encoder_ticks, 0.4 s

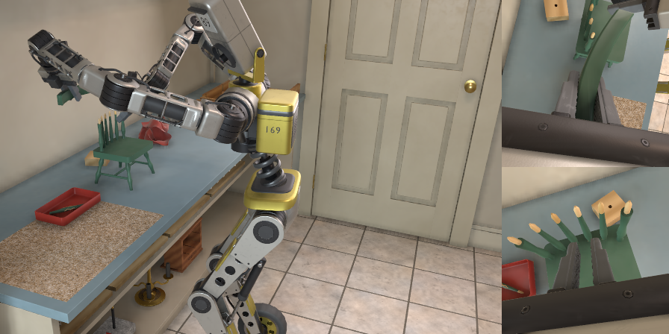R joints 129 13 -121 114 72 -71 116, 481 -49 225, 70 -13 -70, -20 -98 -2, 15. L joints 111 26 -91 48 130 -97 113, 552 132 344, -7 -52 -85, -99 14 0, 18. Torso joints 379. Base. Camera -262 1565 798, 16 -90 -40, -98 -19 3
3510,2193,676,3349,2865,1235,3368,15,3306,2339,1010,2597,3525,942,3332,18,379,0,0,2048

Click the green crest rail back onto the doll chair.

3605,2211,766,3425,2982,1182,3344,15,3283,2266,1010,2665,3520,1049,3430,0,379,0,0,2048
